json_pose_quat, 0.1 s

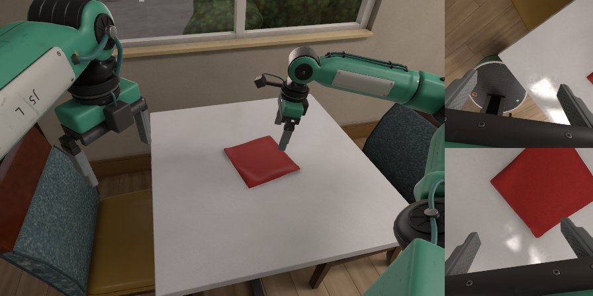R 427 -522 940, 9 7 -99, 47 -88 -2, 110. L 569 -105 1111, 0 0 -100, 0 -100 0, 110. Camera 242 79 1428, 40 -62 -67, -84 -54 0
{"right": {"position": [0.427, -0.522, 0.940], "rotation": [0.022, -0.968, -0.244, -0.054], "gripper": 0.110}, "left": {"position": [0.569, -0.105, 1.111], "rotation": [0.001, -1.000, -0.001, 0.001], "gripper": 0.110}}

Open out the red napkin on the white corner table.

{"right": {"position": [0.453, -0.542, 0.933], "rotation": [0.015, -0.946, -0.319, -0.045]}, "left": {"rotation": [0.000, -1.000, -0.001, 0.001]}}
